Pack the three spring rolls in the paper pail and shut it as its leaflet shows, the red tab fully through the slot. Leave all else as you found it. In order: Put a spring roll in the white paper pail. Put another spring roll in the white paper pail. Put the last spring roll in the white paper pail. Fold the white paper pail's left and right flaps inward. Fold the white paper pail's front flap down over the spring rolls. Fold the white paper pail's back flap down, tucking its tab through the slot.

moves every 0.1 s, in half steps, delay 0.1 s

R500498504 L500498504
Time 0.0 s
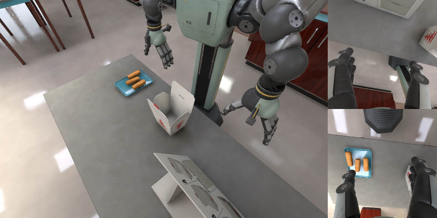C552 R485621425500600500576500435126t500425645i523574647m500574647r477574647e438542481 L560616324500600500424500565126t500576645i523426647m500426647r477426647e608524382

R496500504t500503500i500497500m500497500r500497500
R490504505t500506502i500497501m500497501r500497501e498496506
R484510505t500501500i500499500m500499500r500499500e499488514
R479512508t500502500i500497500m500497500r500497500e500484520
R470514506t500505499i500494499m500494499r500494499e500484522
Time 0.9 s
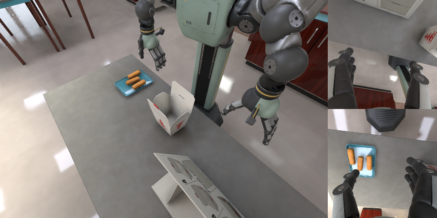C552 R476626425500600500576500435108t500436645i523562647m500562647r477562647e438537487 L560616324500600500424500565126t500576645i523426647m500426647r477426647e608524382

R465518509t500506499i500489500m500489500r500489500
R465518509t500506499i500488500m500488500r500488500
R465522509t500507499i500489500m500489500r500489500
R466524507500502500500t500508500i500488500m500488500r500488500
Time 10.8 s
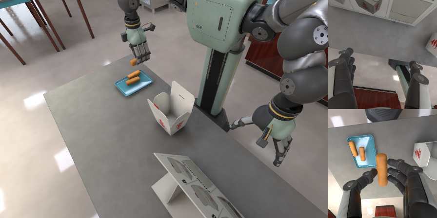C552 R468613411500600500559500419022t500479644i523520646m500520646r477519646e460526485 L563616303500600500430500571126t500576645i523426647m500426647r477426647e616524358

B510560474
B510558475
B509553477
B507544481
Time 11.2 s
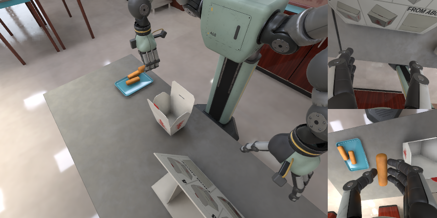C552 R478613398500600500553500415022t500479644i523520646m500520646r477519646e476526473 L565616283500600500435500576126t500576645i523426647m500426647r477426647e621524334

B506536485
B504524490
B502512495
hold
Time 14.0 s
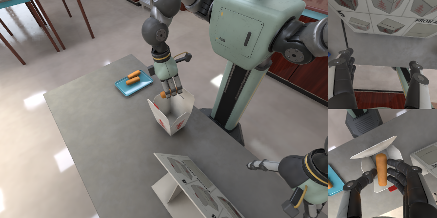C552 R501618363520598497529491405021t500479644i523519646m500518646r477517646e483536442 L565616275500600500438500578126t500576645i523426647m500426647r477426647e623524324

R504548496497506492500
R500554502498506494500
R500558506500504494500e480534496
R500560504500502496500
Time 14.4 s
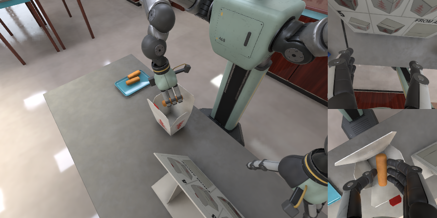C552 R501630363525597495525489404021t500479644i523519646m500518646r477517646e478544441 L565616275500600500438500578126t500576645i523426647m500426647r477426647e623524324

R498560502498502498500
R498556502498502498500
R500552504
R500540504
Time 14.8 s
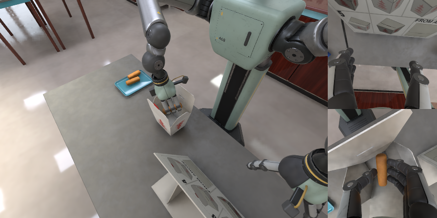C552 R501641362526596494524488404021t500479644i523519646m500518646r477517646e476550441 L565616275500600500438500578126t500576645i523426647m500426647r477426647e624524324

R500530506
R500516504
hold
hold
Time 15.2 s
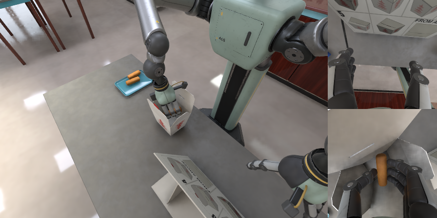C552 R501647363526596494524488404021t500479644i523519646m500518646r477517646e474554440 L565616275500600500438500578126t500576645i523426647m500426647r477426647e624524324

hold
R500500504
R500504504
R500508506
R502510506
R502510506
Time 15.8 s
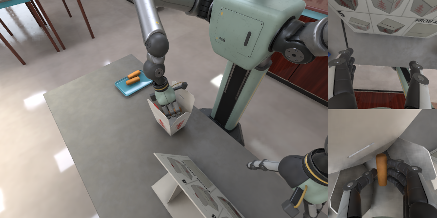C552 R501648363526596494524488404021t500479644i523519646m500518646r477517646e474555440 L565616275500600500438500578126t500576645i523426647m500426647r477426647e624524324

R500510504
R500510502
R502510502
R502510504
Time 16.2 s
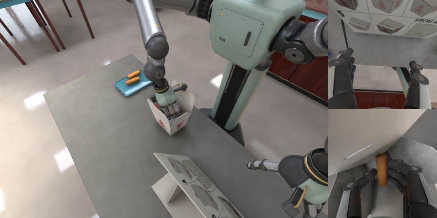C552 R501651363526596494524488404021t500479644i523519646m500518646r477517646e473557439 L565616275500600500438500578126t500576645i523426647m500426647r477426647e624524324

R500508504
R500508504e504500494
R500508504
R500510504500500500500
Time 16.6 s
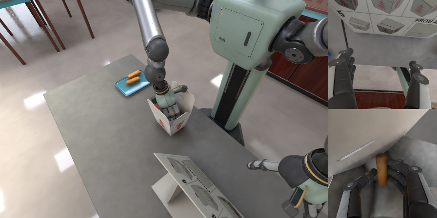C552 R501653363526596494523488404021t500479644i523519646m500518646r477517646e473557439 L565616275500600500438500578126t500576645i523426647m500426647r477426647e624524324

R498510506
R500508504
R500506502
hold
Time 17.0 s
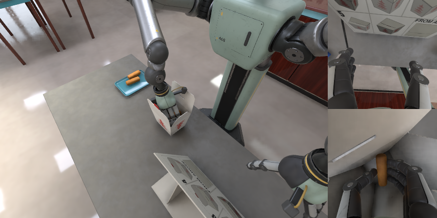C552 R501655364526596495524488404021t500479644i523519646m500518646r477517646e473558438 L565616275500600500438500578126t500576645i523426647m500426647r477426647e624524324

hold
Ri500497499r500497499
Rt500502500i500498500m500499500r500499500
Rt500499500i500501500m500501500r500501500
hold
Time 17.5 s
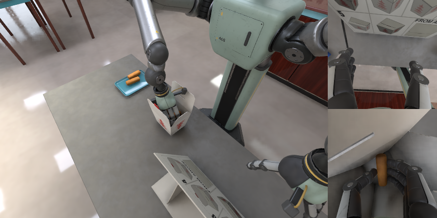C552 R501656363526596495524488404021t500479644i523519646m500518646r477518646e473558438 L565616275500600500438500578126t500576645i523426647m500426647r477426647e624524324

Rm500501500r500501500
Rt500499500i500501500m500501500r500501500
Rt500498500i500502500m500502500r500502500
Rt500497500i500503500m500503500r500503500
hold
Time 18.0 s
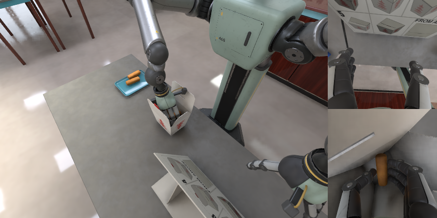C552 R501656363526596495523488404026t500476645i523521646m500521646r477520647e473558438 L565616275500600500438500578126t500576645i523426647m500426647r477426647e624524324

Ri500502500m500503500r500503500
Ri500502500r500503500
hold
hold
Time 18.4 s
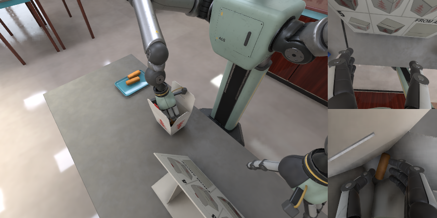C552 R501656363526596495523488404031t500475645i523524646m500524646r477523647e473558438 L565616275500600500438500578126t500576645i523426647m500426647r477426647e624524324

R500496504
R500486502
R500472502
R500454502
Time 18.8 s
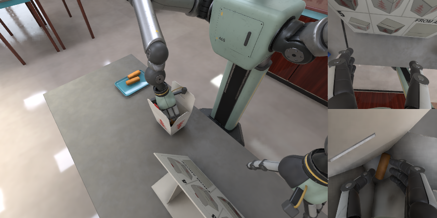C552 R501655363526596495524488404032t500474645i523524646m500524646r477524647e473558439 L565616275500600500438500578126t500576645i523426647m500426647r477426647e624524324

R500440504
R500432504
R500428504500498500500e517458507
R500428506500496504500
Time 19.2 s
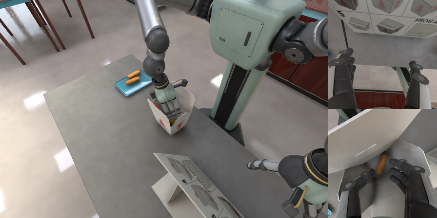C552 R501641364526596494524488404032t500474645i523524646m500524646r477524647e475549442 L565616275500600500438500578126t500576645i523426647m500426647r477426647e624524324

R500426506500494506500
R500424504503490508500
R498426504503486510500
R497436510503486512500
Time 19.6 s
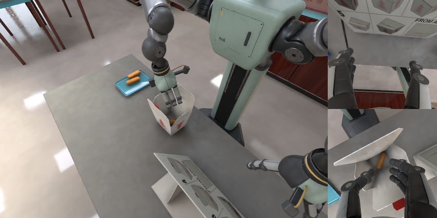C552 R501627364523597496529489405032t500474645i523524646m500524646r477524647e479541442 L565616275500600500438500578126t500576645i523426647m500426647r477426647e623524324

R492448521501486512500
R480464534501488510500e519464519
R469480544503490508500
R464494551503492508500
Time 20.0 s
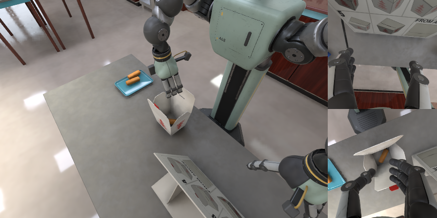C552 R498616368515599499539493408032t500474645i523524646m500524646r477524647e485532445 L565616275500600500438500578126t500576645i523426647m500426647r477426647e623524324

R462502555503494508500
R459504561503492508500
R457506565503492508500
R459508563503494508500e491494545
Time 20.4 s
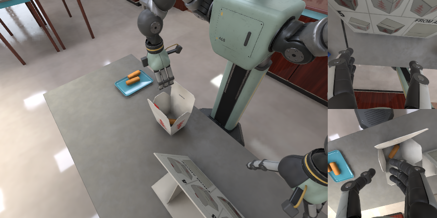C552 R488616381508600502545498411032t500474645i523524646m500524646r477524647e482529456 L565616275500600500438500578126t500576645i523426647m500426647r477426647e623524324

R458512559503496508500e493496539
R458516557502496506500e489502535
R458522555502498504500t500499500i500501500m500501500e484508533
R458526555504498504500e486510531
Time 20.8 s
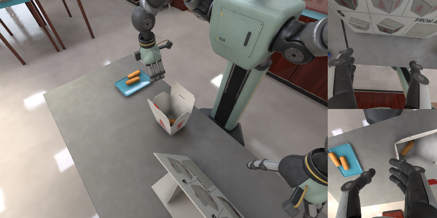C552 R479619393504600503548501412032t500474645i523524646m500524646r477524647e480529466 L565616275500600500438500578126t500576645i523426647m500426647r477426647e623524324

R458528553504498504500e486512529
R456528555502498504500e486514529
R456528555502498506500r500501500
R458526555504498506500
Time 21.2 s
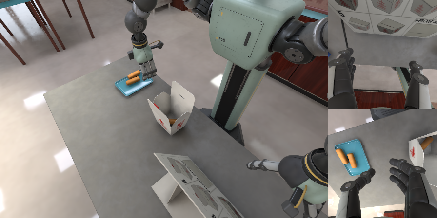C552 R471625403501600505549504413033t500474645i523525646m500525646r477524647e477531471 L565616275500600500438500578126t500576645i523426647m500426647r477426647e623524324

R460526553504498504500
R460526551502498504500
R458528553502498506500t500499500m500501500e492512527
R458528555504498506500
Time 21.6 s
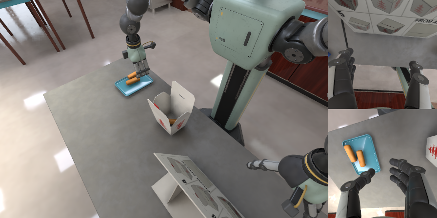C552 R460631415498600508551508414033t500474645i523525646m500525646r477525647e474535480 L565616275500600500438500578126t500576645i523426647m500426647r477426647e623524324

R460530557504498504500
R462530555502498504500
R462530551502498504500i500501500r500501500
R465536545502498504500e484532521
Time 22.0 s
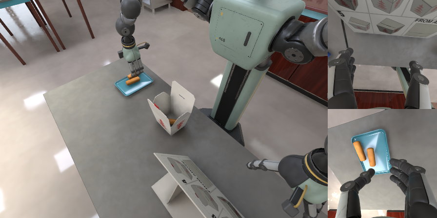C552 R451638427495599510552511415035t500473645i523525646m500526646r477525647e472539487 L565616275500600500438500578126t500576645i523426647m500426647r477426647e623524324

R471540536502498504500e481538515
R478546528
R484548521
R487544515e484532501
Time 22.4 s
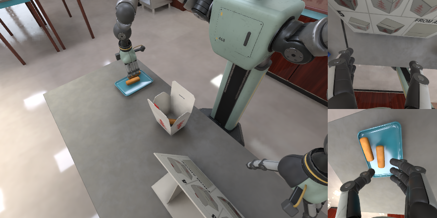C552 R445648434493599512552513416035t500473645i523526647m500526646r477526647e469547490 L565616275500600500438500578126t500576645i523426647m500426647r477426647e623524324

R493532509e484534501
R498516504e488526501
hold
R502498502
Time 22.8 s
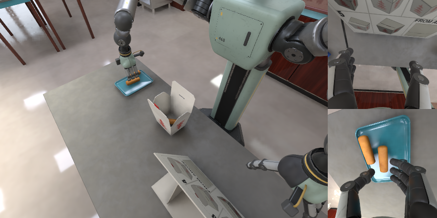C552 R443654435493599512552513416035t500473645i523526647m500526646r477526647e466552492 L565616275500600500438500578126t500576645i523426647m500426647r477426647e623524324

hold
hold
hold
R500500502
R500502502
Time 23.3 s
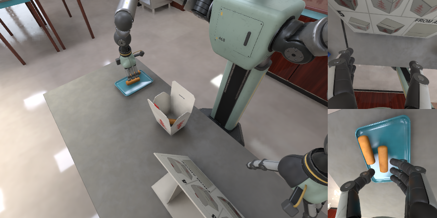C552 R443654435493599511552513416035t500473645i523526647m500526646r477526647e466552492 L565616275500600500438500578126t500576645i523426647m500426647r477426647e623524324

R500506502
R500510502
R502510502
R502510502
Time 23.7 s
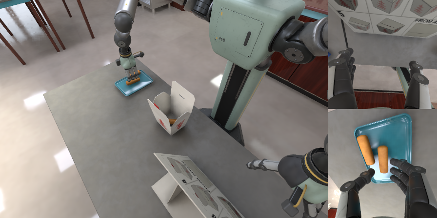C552 R443656435493599512552514416035t500473645i523526647m500526646r477526647e466553491 L565616275500600500438500578126t500576645i523426647m500426647r477426647e623524324

R502510502
R502510500
R502510500
R500508502
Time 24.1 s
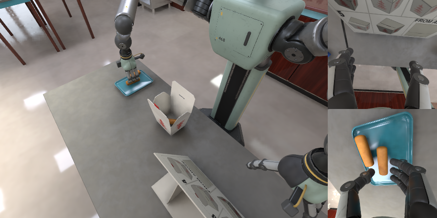C552 R443658435493599511552513416035t500473645i523526647m500526646r477526647e465554491 L565616275500600500438500578126t500576645i523426647m500426647r477426647e623524324

R500508502
R500510502500502500500
R500510502
R500510502
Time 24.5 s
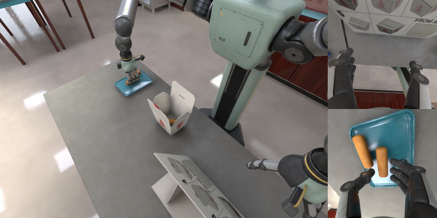C552 R443660435493599512552514415035t500473645i523526647m500526646r477526647e465555490 L565616275500600500438500578126t500576645i523426647m500426647r477426647e623524324

R500510502
R500512502e495512492
R502512500e494518494
R502512500e494520494
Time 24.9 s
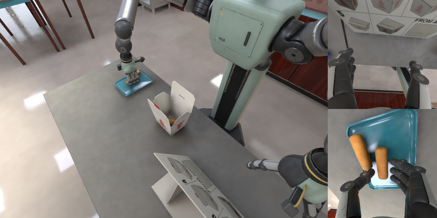C552 R443663435493599512551514415035t500473645i523526647m500526646r477526647e464557490 L565616275500600500438500578126t500576645i523426647m500426647r477426647e623524324

R502510502500500502500e496512494
R502508502e496510494
R502502502500500500500
R502500502
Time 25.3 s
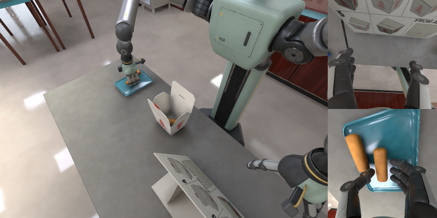C552 R443665435493599512551514415035t500473645i523526647m500526646r477526647e463559490 L565616275500600500438500578126t500576645i523426647m500426647r477426647e623524324

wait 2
Ri500499500r500499500
Rt500504500i500496500m500496500r500495500
Ri500495500m500495500
Rt500504500i500495500r500495500
Rt500504500i500495500m500495500r500495500
